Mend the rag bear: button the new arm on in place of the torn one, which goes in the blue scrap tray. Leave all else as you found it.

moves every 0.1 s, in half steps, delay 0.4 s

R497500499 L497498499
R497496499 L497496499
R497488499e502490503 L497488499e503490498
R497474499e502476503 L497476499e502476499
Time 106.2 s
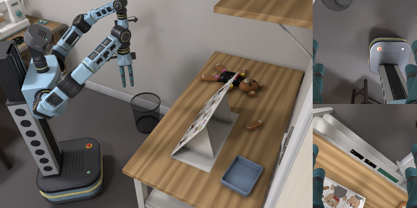C540 R453693531501600498486502599112t519434631i519566631m481566631r481434631e399673491 L440707653499600503515503401112t519566631i519434631m481434631r481566631e374684668

R497462499e503462501 L497462499e502462499
R497450499e502454503 L497450499e502452496
R497440499e503448510 L499438498e505446492
R497436499e502446511 L499436498e507444491
R497442499e502448508 L497440499e504446495
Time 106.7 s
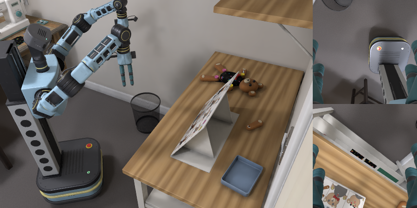C540 R453690531501600498486502599112t519434631i519566631m481566631r481434631e399669492 L440704653499600503515503401112t519566631i519434631m481434631r481566631e374680668

R499448498e502450503 L497446499e503450498
R497450499e502450503 L497448499e502450499
R497448499e502450503 L497450499e503450498
R497448499e502450503 L497448499e502450496
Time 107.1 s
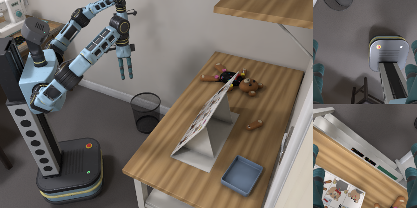C540 R453681531501600498486502599112t519434631i519566631m481566631r481434631e399662492 L440695653499600503515503401112t519566631i519434631m481434631r481566631e374673667

R497450499e504452502 L497450499e502452499
R497450499e503452501 L497450499e503450498
R497450499e503450501 L497452499e502450499
R499448498e502450503 L497448499e503448498
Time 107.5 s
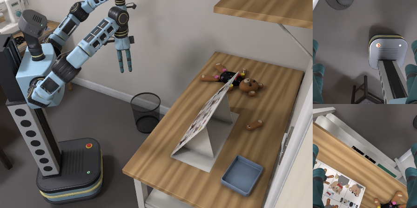C540 R453670531501600498486502599112t519434631i519566631m481566631r481434631e399650493 L440684653499600503515503401112t519566631i519434631m481434631r481566631e374661667

R497448499e502450503 L497446499e502448496
R497448499e502450503 L497446499e504450495
R497450499e501450502 L499450498e503452498
R497448499e501450502 L499450498e503450498
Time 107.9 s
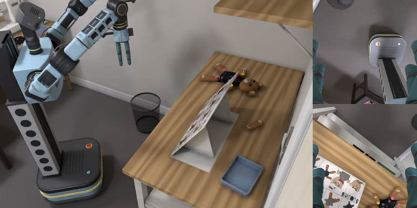C540 R453661531501600498486502599112t519434631i519566631m481566631r481434631e399641493 L440675653499600503515503401112t519566631i519434631m481434631r481566631e374652667

R497452499e502450499 L497454499e501452502
R496462498e503456494 L496460498e500456504
R496476498e501470495 L496474498e500470504
R497488499
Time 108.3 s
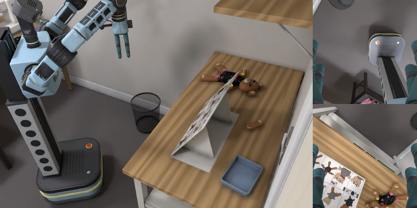C540 R453652531501600498486502599112t519434631i519566631m481566631r481434631e399632493 L440666653499600503515503401112t519566631i519434631m481434631r481566631e374643667

hold
hold
hold
hold
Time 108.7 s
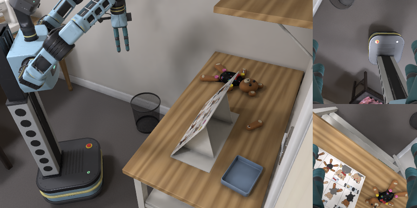C540 R453646531501600498486502599112t519434631i519566631m481566631r481434631e399626491 L440660653499600503515503401112t519566631i519434631m481434631r481566631e374637668

hold
hold
L497498499
hold
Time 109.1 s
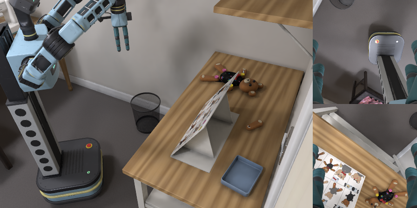C540 R453645531501600498486502599112t519434631i519566631m481566631r481434631e399625491 L440660653499600503515503401112t519566631i519434631m481434631r481566631e374637668

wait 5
R498512508502496499500t500502500i500498500m500498500r500502500 L495508487499494498500t500498500i500503500m500502500r500497500e495498503
R500524519501494497500t500512500i500488500m500488500r500512500e497498499 L492520475498488497500t500488500i500512500m500512500r500488500e487496510
R499538531502490496500e499498498 L488530463495482496500t500488500i500512500m500512500r500488500e484500516
R501546537502488496500t500511500i500489500m500489500r500511500 L485536455492480495500t500489500i500511500m500511500r500489500
R499554542502486496500t500502500i500500499m500500499r500500499 L483544447491476493500t500498500i500501500m500501500r500499500
R502560547504484495500t500509500i500487501m500487501r500513501 L483550440491472493500t500491500i500513501m500513501r500487501
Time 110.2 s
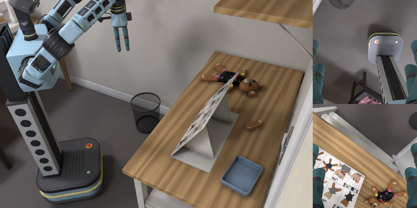C540 R453647533502600498484502599108t519438632i519562632m481562632r481438632e399625491 L440661651500600503519502402108t519562631i519438631m481437631r481562631e372636669

R503566552504482495500t500504500i500496500m500496500r500504500 L482554434490470492500t500496500i500504500m500504500r500496500
R503570556503480494500 L481558428490468492500
R502576559503480494500t500508500i500488500m500488500r500512500 L479560424490466492500t500494500i500508500m500507500r500492500
R502578562505478492500t500518499i500473498m500473498r500527498 L478562423489464493500t500484499i500523499m500523499r500477499
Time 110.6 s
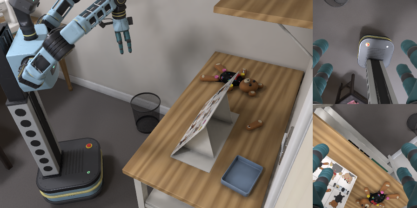C540 R454655539504600499477502597090t519447631i519554631m481554631r481446631e400626491 L438668643503600499530498405090t519553631i519446631m481446631r481554631e370637672

R503582563505478492500t500498499i500502499m500502499r500498499 L477564421488462491500t500502499i500499499m500499499r500501499
R503582563505478492500 L477568418488462491500t500507500i500492499r500508499
R504582565505478492500t500489500 L478568415487462489500
R504582565505476492500 L478568415488462491500
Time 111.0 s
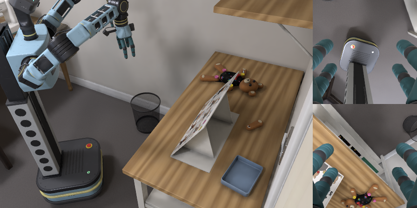C540 R455670551507600502464501593062t519460631i519538632m481538632r481462632e404630492 L435680628510599495551491415066t519542631i519459632m481459632r481541632e368640676

R504584565506476494500 L476568416488462491500
R503584563505478492500 L477566418489464490500m500499500
R503582561505480492500 L478564420489466490500
R504578558505480492500 L480560423489466490500
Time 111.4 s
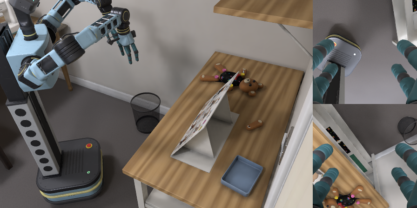C540 R456684561510599505453501588078t519452631i519547631m481547631r481453631e407633495 L433691615516598492567483428079t519548631i519453631m481453631r481547631e368642676

R505572555506480494500 L482556427489468493500e534490459
R504568554506482494500 L483554431490470492500
R505560548505484492500 L484548437490472492500
R504554542503486494500 L484544445491476493500
